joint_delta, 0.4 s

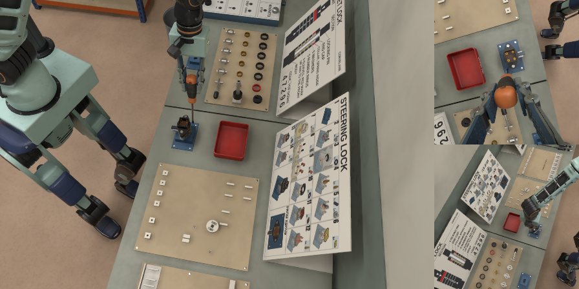R joints -10 30 41 109 -34 58 -41, 384 265 999, 6 -16 -98, -94 -34 0, 31. Torso joints 398. Base. Camera 762 -244 1768, -24 42 -87, 87 50 0

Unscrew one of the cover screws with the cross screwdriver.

R499436476479583536654491 B500500500
